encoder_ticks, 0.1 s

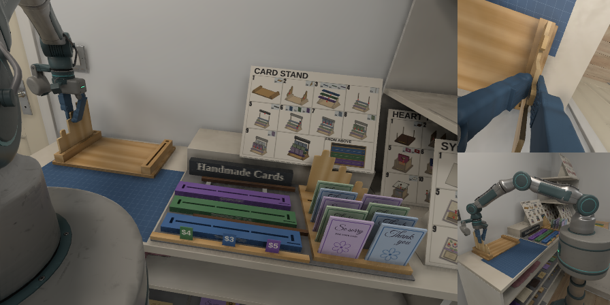R joints -8 65 57 0 58 30, 752 102 126, 0 0 -100, 37 93 0, 5. Torso joints 359. Base. Camera -216 -193 478, 86 -25 -45, -24 -97 8
1955,2786,2696,2045,2707,2387,5,359,0,0,2048

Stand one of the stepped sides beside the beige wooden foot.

1956,2789,2697,2044,2703,2386,0,359,0,0,2048
